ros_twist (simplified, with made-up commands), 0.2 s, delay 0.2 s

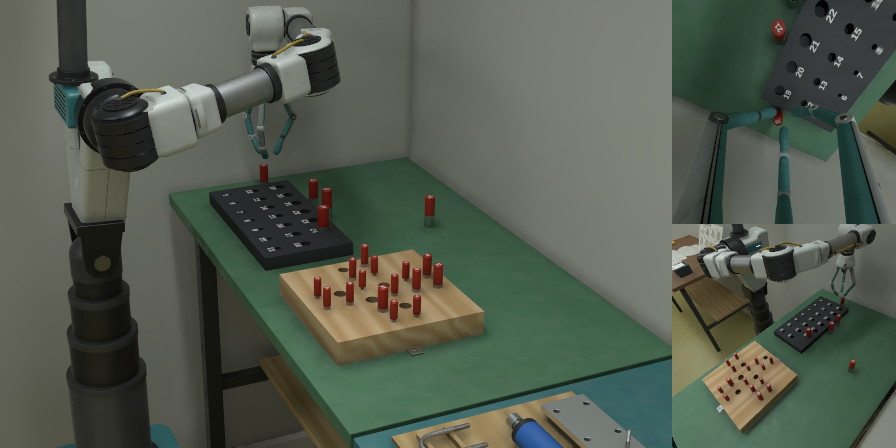R 453 225 971, -1 -1 -100, -100 5 1, 28, tips 0 -20 200, 17 10 200, -18 10 199. Base. Camera -355 -1986 1819, 37 84 -40, 91 -41 0

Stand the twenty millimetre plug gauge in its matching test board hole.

twist: {linear: {x: -0.003, y: 0.007, z: -0.012}, angular: {x: 0.00, y: 0.00, z: 0.00}}
gripper: {position: 0.028}
thumb: {thumb_x: 0.000, thumb_y: 0.000, thumb_z: 0.000}
index: {index_x: 0.000, index_y: 0.000, index_z: 0.000}
middle: {middle_x: 0.000, middle_y: 0.000, middle_z: 0.000}
cmd_vel: {linear: {x: 0.000, y: 0.000}, angular: {z: 0.00}}
